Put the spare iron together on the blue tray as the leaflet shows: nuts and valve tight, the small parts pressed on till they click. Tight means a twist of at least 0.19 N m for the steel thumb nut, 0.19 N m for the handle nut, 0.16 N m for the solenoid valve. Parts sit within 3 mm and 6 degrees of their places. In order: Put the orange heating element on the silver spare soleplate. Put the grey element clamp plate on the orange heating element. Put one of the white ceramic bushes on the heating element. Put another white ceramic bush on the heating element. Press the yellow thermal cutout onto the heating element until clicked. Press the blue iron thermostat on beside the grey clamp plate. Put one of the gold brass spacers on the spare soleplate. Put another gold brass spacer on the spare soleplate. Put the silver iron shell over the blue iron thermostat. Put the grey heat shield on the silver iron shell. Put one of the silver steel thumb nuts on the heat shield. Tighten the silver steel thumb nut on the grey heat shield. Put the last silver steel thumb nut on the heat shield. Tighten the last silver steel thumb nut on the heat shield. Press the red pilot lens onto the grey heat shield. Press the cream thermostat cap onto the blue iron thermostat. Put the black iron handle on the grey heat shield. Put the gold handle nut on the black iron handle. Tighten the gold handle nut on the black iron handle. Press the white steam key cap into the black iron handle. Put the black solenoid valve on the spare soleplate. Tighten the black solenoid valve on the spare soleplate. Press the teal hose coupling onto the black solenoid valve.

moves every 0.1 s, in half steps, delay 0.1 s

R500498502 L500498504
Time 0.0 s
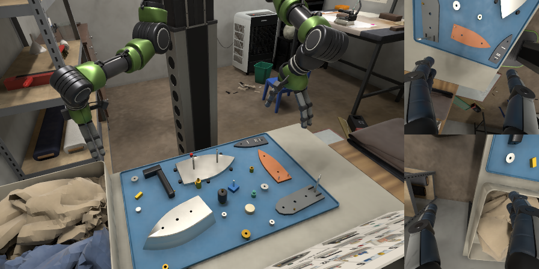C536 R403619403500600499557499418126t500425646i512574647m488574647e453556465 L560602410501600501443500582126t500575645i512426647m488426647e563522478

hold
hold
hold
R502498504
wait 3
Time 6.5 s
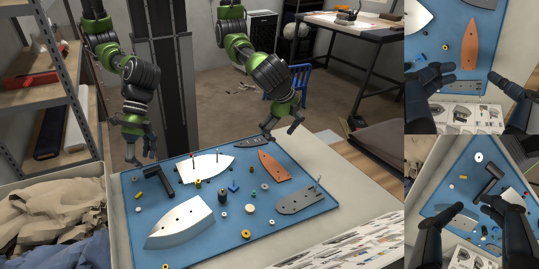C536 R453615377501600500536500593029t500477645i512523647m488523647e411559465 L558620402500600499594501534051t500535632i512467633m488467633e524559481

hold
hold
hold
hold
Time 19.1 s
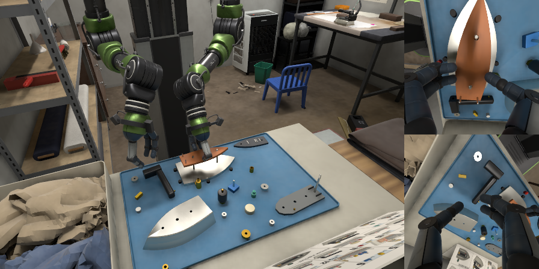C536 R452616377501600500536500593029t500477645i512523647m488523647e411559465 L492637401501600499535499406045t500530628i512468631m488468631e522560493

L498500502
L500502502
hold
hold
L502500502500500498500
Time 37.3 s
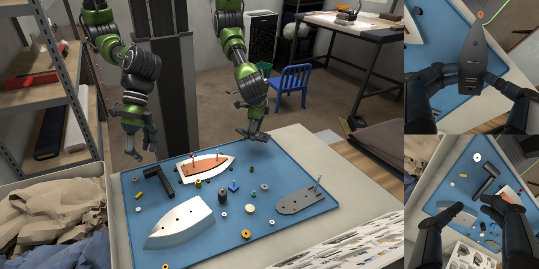C536 R452610377501600500536500593029t500477645i512523647m488523647e411553465 L542636430501600499564500577038t500527629i512472631m488472631e521554498

L458466480500560500500
L454474476500562500500
L454482476500562500500
L452488475500562500500
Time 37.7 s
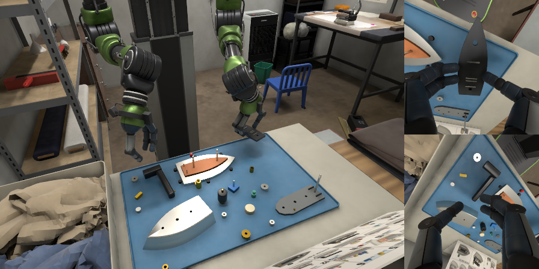C536 R452610377501600500536500593029t500477645i512523647m488523647e411553465 L534631426501600499588499547038t500527629i512472631m488472631e522554500

L452490477500560500500
L454490478500560500500
L454490476500560500500
L454492474500560502500
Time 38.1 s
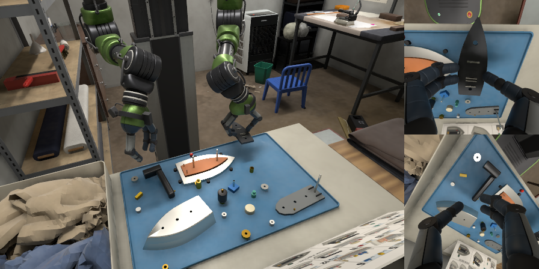C536 R452610377501600500536500593029t500477645i512523647m488523647e411553465 L527630421501600500599499517038t500527629i512472631m488472631e523554501

L452494473500560502500
L452494473500560502500
L452494475500560500500
L454494474498560500500
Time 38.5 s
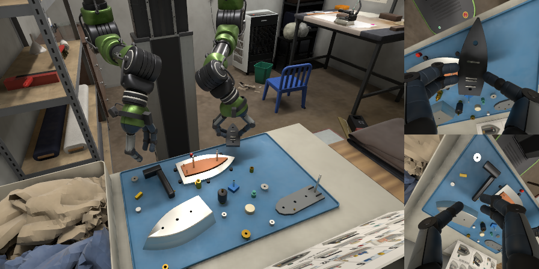C536 R452610377501600500536500593029t500477645i512523647m488523647e411553465 L517629415500600500597500476038t500527629i512472631m488472631e524554500

L454494476498562500500
L452496473500562502500t500489495i500511497m500511497
L450498473500560502500t500494499i500508499m500508499
L509500507500486500500t500504508i500500504m500500504
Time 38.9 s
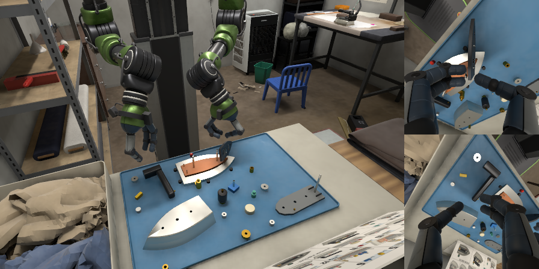C536 R452610377501600500536500593029t500477645i512523647m488523647e411553465 L510629411500600500584500445008t500511621i512486626m488485626e524554499

Lt500504509i500500505m500500505
Lt500502507i500501504m500501504
Lt500498502m500503501
Lt500495500i500505500m500505500
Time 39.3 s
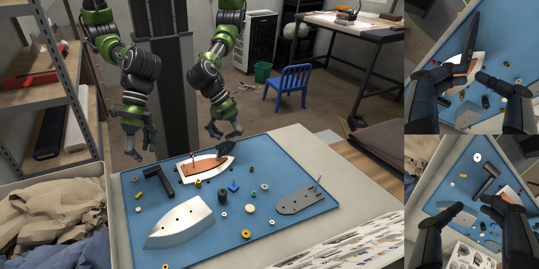C536 R452610377501600500536500593029t500477645i512523647m488523647e411553465 L512629412500600500589499455008t500513630i512488631m488488631e524554500

L500498502t500495500i500505500m500505500
Lt500495500i500505500m500505500
Lt500497501i500503501m500503501
Lt500505506i500495506m500495506
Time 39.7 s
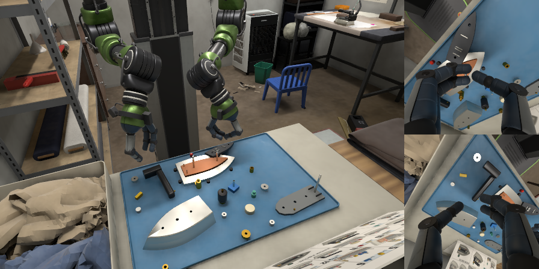C536 R452610377501600500536500593029t500477645i512523647m488523647e411553465 L512629412501600500589499455000t500507630i512493631m488493631e524554500

Lt500530518i500470517m500470517
Lt500551518i500450518m500448517
Lt500555510i500449511m500448510
Lt500542499i500458499m500459499
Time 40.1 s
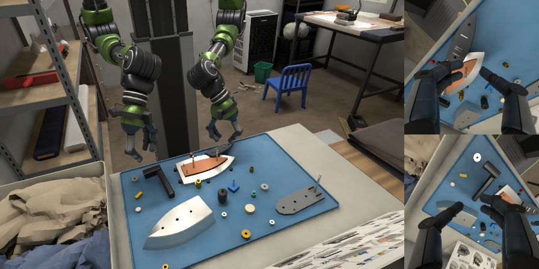C536 R452610377501600500536500593029t500477645i512523647m488523647e411553465 L513629412501600500589499455069t500543649i512458650m488457650e524554500

Li500477496
Lt500510497
hold
Lt500496500i500504500m500505500
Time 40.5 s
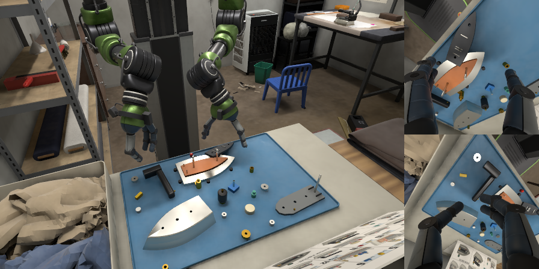C536 R452610377501600500536500593029t500477645i512523647m488523647e411553465 L513629412501600500589499455126t500575646i512427647m488427647e524554500

Lt500488500i500511499m500512500
Lm500512500
Lt500490499i500510499m500511499
Lt500489500i500511500m500511500
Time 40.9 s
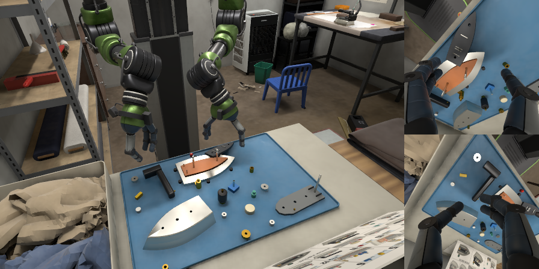C536 R452610377501600500536500593029t500477645i512523647m488523647e411553465 L513629412501600500589499455106t500562646i512439647m488440647e524554500

Lt500489500i500512500m500511500
Lt500488500i500512500m500512500
Lt500489500i500512500m500512500
Lt500489500i500512500m500512500
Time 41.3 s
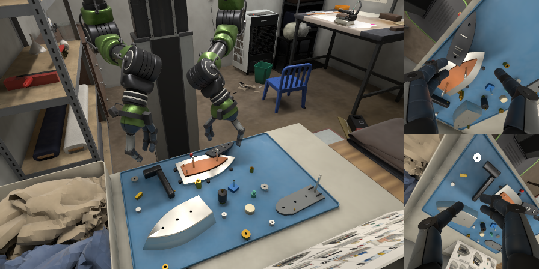C536 R452610377501600500536500593029t500477645i512523647m488523647e411553465 L513629412501600500589499455075t500547646i512455647m488456647e524554500

Lt500488500i500512500m500512500
Lt500490500i500505500m500505500
Lt500495500i500505500m500505500
Lt500497500
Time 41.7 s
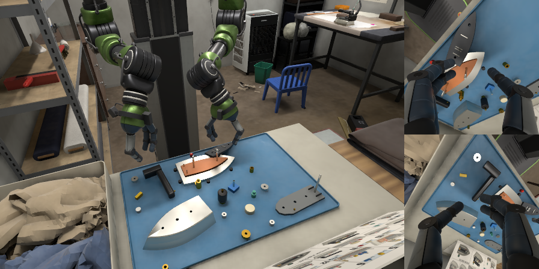C536 R452610377501600500536500593029t500477645i512523647m488523647e411553465 L513629412501600500589499455057t500537646i512462647m488463647e524554500

Lt500491498i500509499m500509499
L498502504498502500500t500496500i500502500m500502500
L495508508494508499500t500501500m500499500
L489518513490516499500
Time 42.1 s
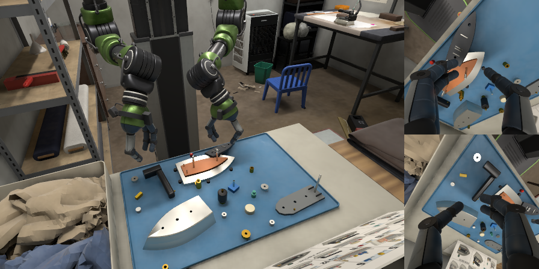C536 R452610377501600500536500593029t500477645i512523647m488523647e411553465 L512629412501600499589499453048t500533645i512467646m488468646e525554500

L482528522486526497500
L477536528482532496500
L475540534480536496500
L475540532478536498500
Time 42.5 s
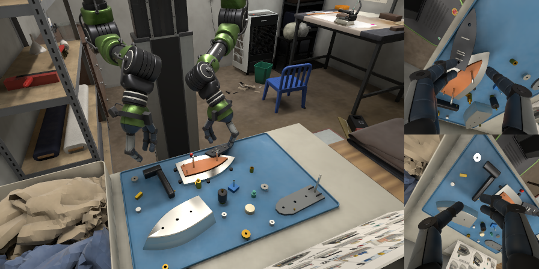C536 R452610377501600500536500593029t500477645i512523647m488523647e411553465 L509635416502599489579492439052t500535645i512466647m488466647e529553507

L479536528480532498500
L484532523484526499500
L489526513
L491520507
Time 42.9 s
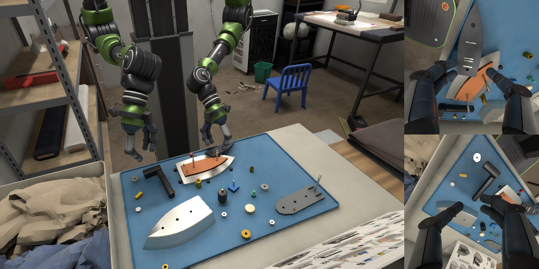C536 R452609377501600500536500593029t500477645i512523647m488523647e411553465 L505641420501598479568484428052t500535645i512466647m488466647e533552511

hold
L498504502
hold
hold
hold
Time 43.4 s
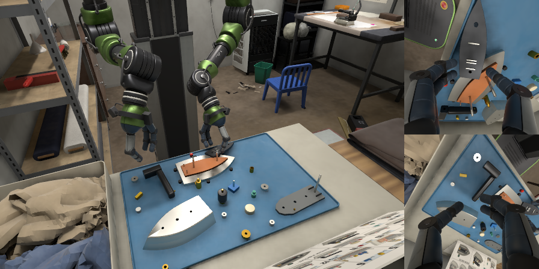C536 R452610377501600500536500593029t500477645i512523647m488523647e411553465 L505642420500598479568484428052t500535645i512466647m488466647e533552510

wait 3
L498504500
L496508500500500498500
L496514498
L498516498
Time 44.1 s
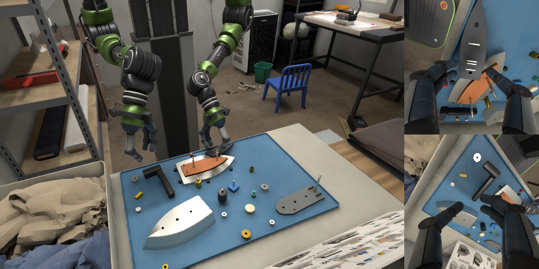C536 R452610377501600500536500593029t500477645i512523647m488523647e411553465 L504643420501598479568484428052t500535645i512466647m488466647e532552509

L500518498
L500514498
L500512498
L500508500
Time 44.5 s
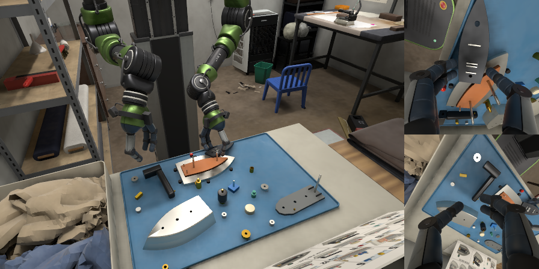C536 R452610377501600500536500593029t500477645i512523647m488523647e411553465 L504646419501598479567484428052t500535645i512466647m488466647e531552507

hold
L500504502
hold
hold
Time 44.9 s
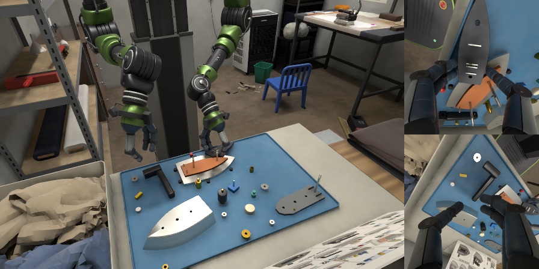C536 R452610377501600500536500593029t500477645i512523647m488523647e411553465 L504647419501598479568484428052t500535645i512467646m488466647e531552507

Li500498500
hold
Li500497500
Li500497501
hold
hold
L500502502
Li500496500
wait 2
Lt500495500i500504500m500505500
hold
Lt500495500m500505500
Lt500499500i500501500m500501500
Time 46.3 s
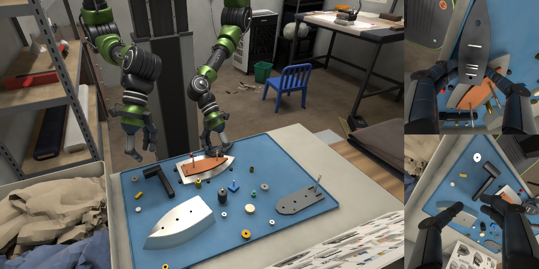C536 R452610377501600500536500593029t500477645i512523647m488523647e411553465 L504647419501598479568484428046t500532646i512469646m488469647e531552507

L500500502t500490498i500507499m500507499
Lt500481494i500514497m500514497
Lt500474491i500520495m500519495
Lt500476492m500519495
Lt500476492i500521494m500521494
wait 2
L498496502
L498492502
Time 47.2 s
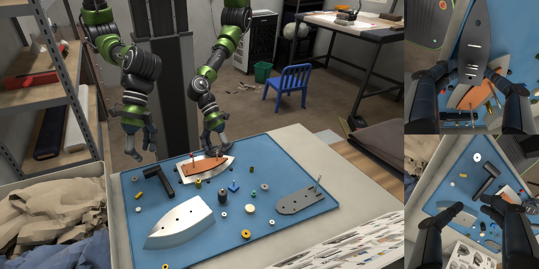C536 R452610377501600500536500593029t500477645i512523647m488523647e411553465 L504647419501598479567484428043t500530645i512470646m488470646e531552507

L498486502
L500482500
L502476498508498503500
L502472496516500503500
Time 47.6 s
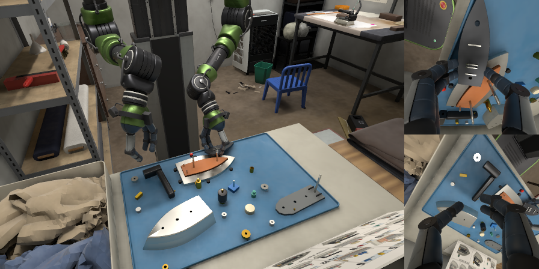C536 R452610377501600500536500593029t500477645i512523647m488523647e411553465 L505644419500598481568486428043t500530645i512469646m488470646e531552508

L500468496524500504500
L500470498526500504500
L500478500524500504500
L500486500520500504500
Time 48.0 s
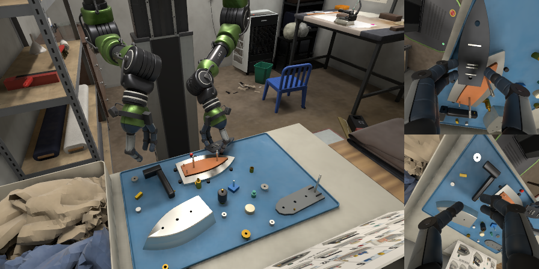C536 R452610377501600500536500593029t500477645i512523647m488523647e411553465 L505640419498600496568499427043t500530645i512469646m488470646e529553507

L500490500
hold
hold
hold
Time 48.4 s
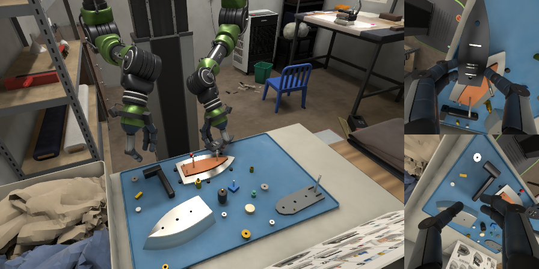C536 R452610377501600500536500593029t500477645i512523647m488523647e411553465 L505640419497600499568502427043t500530645i512469646m488470646e528553506

R484504495500506500500 L500490504
R467512485500512500500 L500480504
R446520473500520500500 L500466504502502500500
R439522468500522500500 L500452502502504500500
R444520473500520500500 L498438500502510498500
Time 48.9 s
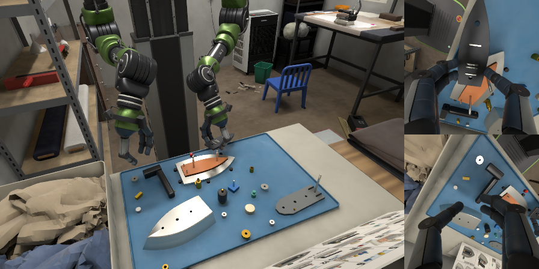C536 R446612373501600500544499590029t500477645i512523647m488523647e413553464 L505636419497600500568502426043t500530645i512469646m488470646e529553507

R457514482500514502500 L493428493502518496500
R475508492500508502500 L477428472504526496500
L458436452506530497500
L442458432506532497500
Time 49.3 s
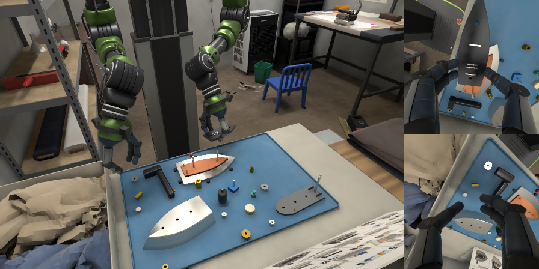C536 R439615370501600501551499586029t500477645i512523647m488523647e414553464 L502623415499600502557503418043t500530645i512469646m488470646e528553506

L435482426506532497500
L438510432506528497500
L447528443506524497500
L465536465504518496500
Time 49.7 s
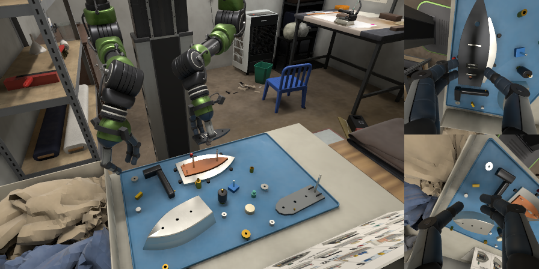C536 R439615370501600500551499586029t500477645i512523647m488523647e414553464 L492623404501600506543505410043t500530645i512469646m488470646e521554492

L480536480502514498500
L493530493500508500500
L496520498
hold
